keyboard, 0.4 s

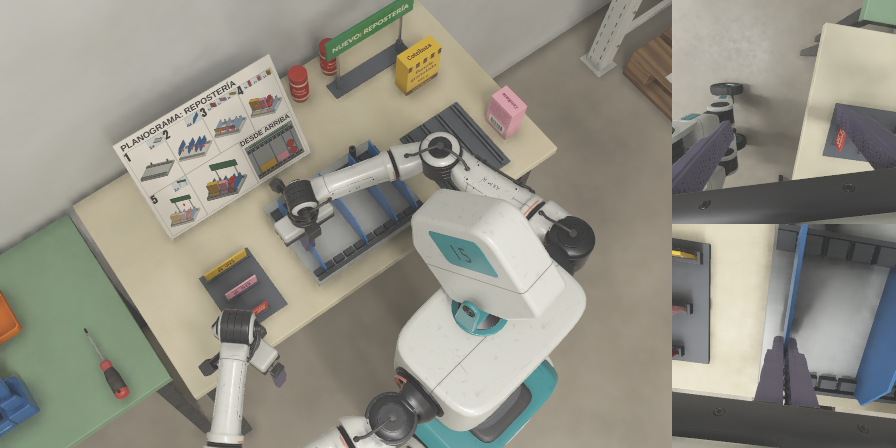R -115 1776 708, 0 100 0, 82 0 58, 3. L -215 1654 397, 0 100 0, -79 0 61, 128. Base. Camera 1852, -3 92 39, 100 3 0

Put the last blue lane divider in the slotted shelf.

R> z17
